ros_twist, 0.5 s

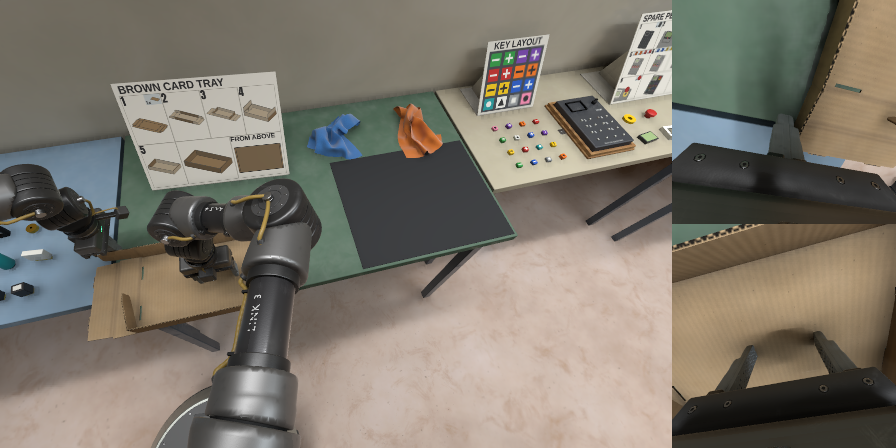R 500 -121 795, 0 0 -100, 13 -99 0, 80. L 595 148 808, 0 0 -100, -99 -12 0, 0. Base. Camera 185 -362 1606, 47 -9 -88, -12 -99 4

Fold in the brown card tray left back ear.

right_twist: {linear: {x: 0.000, y: 0.000, z: 0.000}, angular: {x: 0.00, y: 0.00, z: 0.00}}
right_gripper: {position: 0.080}
left_twist: {linear: {x: -0.105, y: -0.030, z: 0.006}, angular: {x: 0.00, y: 0.00, z: 0.00}}
left_gripper: {position: 0.000}
cmd_vel: {linear: {x: 0.000, y: 0.000}, angular: {z: 0.000}}
